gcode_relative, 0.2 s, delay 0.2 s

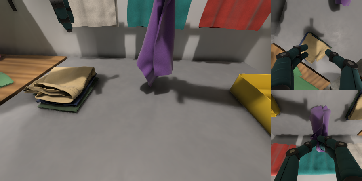R 517 -49 1099, 46 3 -89, -7 100 0, 1, tips 0 -8 144, 12 9 145, -12 10 145. L 501 204 1012, 18 0 -98, -84 -52 -15, 45, tips 0 31 145, 12 -31 146, -12 -30 147. Base. Head 5 38. Camera 194 8 1047, 79 7 -62, 9 -100 0

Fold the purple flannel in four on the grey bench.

T1 G91 G1 X-8.2 Y-3.1 Z22.0 A0.2 B-2.7 C0.0 S0.0
T2 G91 G1 X0.0 Y0.0 Z0.0 A0.0 B0.0 C0.0 S44.9
